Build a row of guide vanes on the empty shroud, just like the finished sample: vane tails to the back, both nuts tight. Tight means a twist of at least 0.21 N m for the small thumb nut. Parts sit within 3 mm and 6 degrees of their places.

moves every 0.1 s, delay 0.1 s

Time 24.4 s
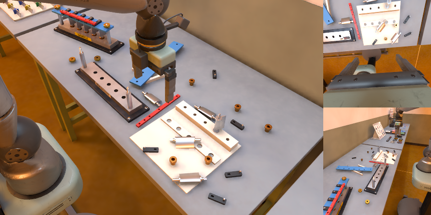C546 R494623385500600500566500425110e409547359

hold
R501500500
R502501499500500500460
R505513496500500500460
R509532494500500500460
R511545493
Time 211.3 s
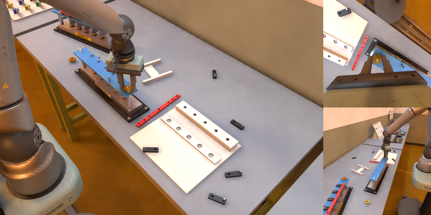C546 R470667432500600500405500531029e414552390

R500500500500548500500e483505516
R500500500500527500500
hold
hold
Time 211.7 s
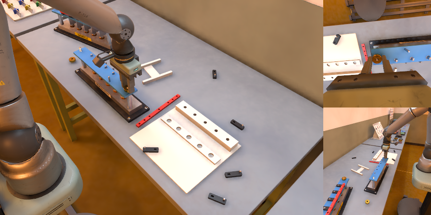C546 R470667432500600500435500576029e408553395

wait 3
R499501500
hold
hold
R499502500500516500500e486507517
R499503499499531500500e466521542
R499502500499533500500e456533555
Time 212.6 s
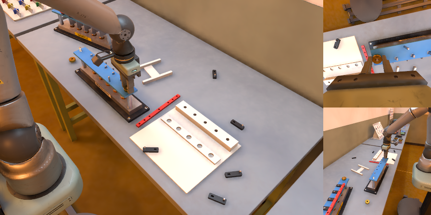C546 R470667432499600501448499585029e406554397

R500501500499526500500e459539554
R500501500499521499500e465544551
R501501500499520499500e469553552
R501501500500520500500e474565554
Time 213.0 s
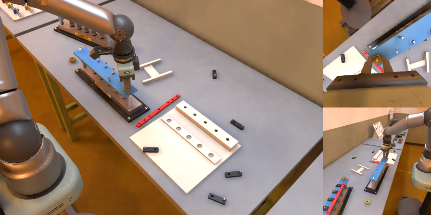C546 R470667432500600500483500599029e389570419

R501501501500514500500e484551538
hold
hold
R500501501500501500514
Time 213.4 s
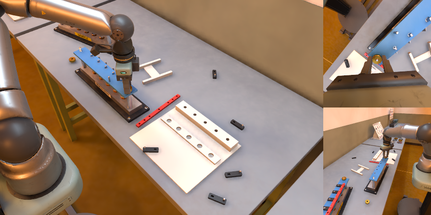C546 R470667432500600500499500600029e382588434

R500501501500501500509
hold
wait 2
R500501500
hold
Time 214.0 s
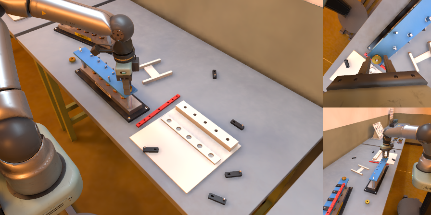C546 R470667432500600500499500600038e382588434

hold
R500492500e497503502
R499483501500499500500e494504501
R493478508500496500500e489504498
R486477516500493500508e483504496
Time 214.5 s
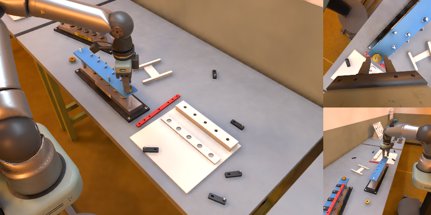C546 R469662433500600500498500600038e379590434

R477485526500489500500e476504493
R469496535500485500500
R465500539500483500500
R465500540500483500500
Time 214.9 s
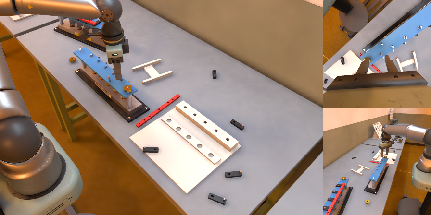C546 R458657446500600500479500598046e367592430

R466501539500484501500
R465501539500484501500
R465501539500483500500e484505493
R466500539501483500500e487506495
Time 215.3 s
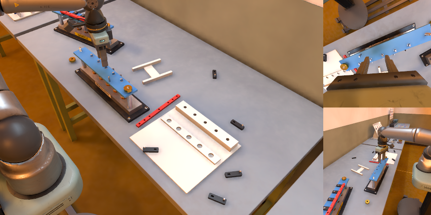C546 R444657461500600499457500590046e361593427

R466501540501483500500
R466501539500483500500
R465500539500483501500
R465500539501483501500e497506502
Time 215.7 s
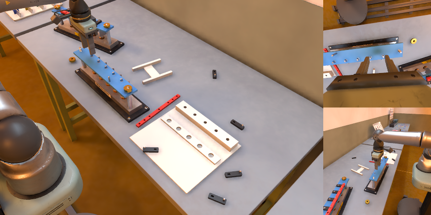C546 R429657479501600499435501576046e356595425

R466500539501483500500
R466501540500484500500
R467505539500484500500
R467511538501484500500e503514511
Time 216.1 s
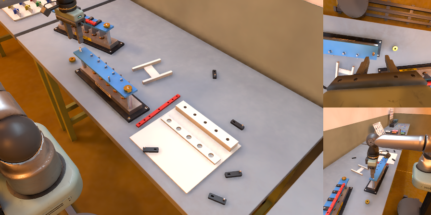C546 R413657496500600499417501556046e356598427

R470521534501486501500e502519512
R476532528501488501500e502521513
R484541519501492500500e499523512
R491545511501495500500e497523509
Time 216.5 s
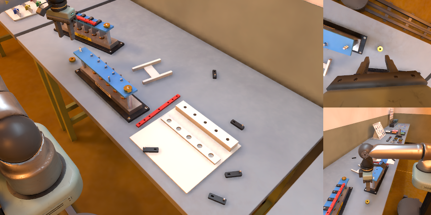C546 R400667511500600499407500537046e357606432

R497538505
R500526501
R501513500
hold
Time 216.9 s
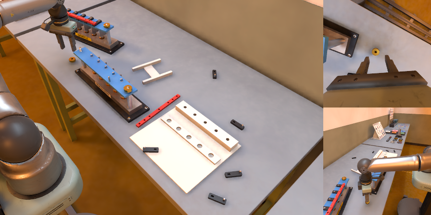C546 R397683514500600500405500532046e356614435

R500500500
hold
hold
hold
R501508499
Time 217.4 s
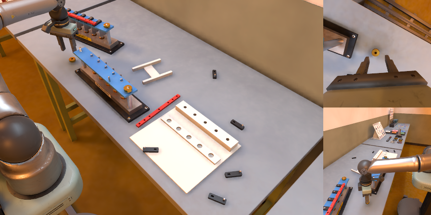C546 R397684514500600500405500533046e356614435

R502517498
R503521498
R502520499
R501518499e498511503
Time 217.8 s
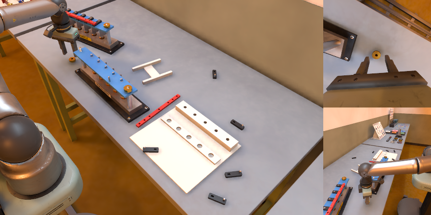C546 R398691514500600500405500533046e355617436

R501514499e498510502
R500507500
hold
hold
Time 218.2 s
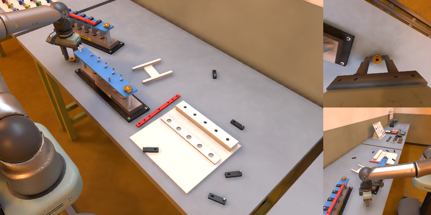C546 R399696514500600500405500533046e355620436

R500500500500500500460
R500500500500500500460
R500500500500500500460
R500500500500500500490
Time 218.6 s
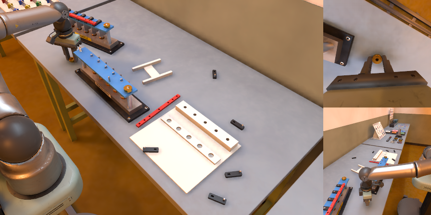C546 R399696514500600500405500533029e355620436

R500500500500500500490
R500500500500500500490
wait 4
R500494500
R500489500
R500487500
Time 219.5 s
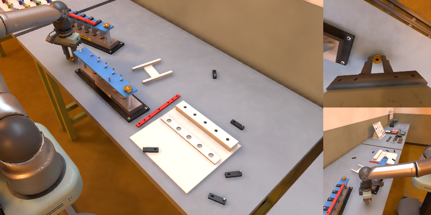C546 R399694514500600500405500533028e355619436

R500488500
R500492500
hold
hold
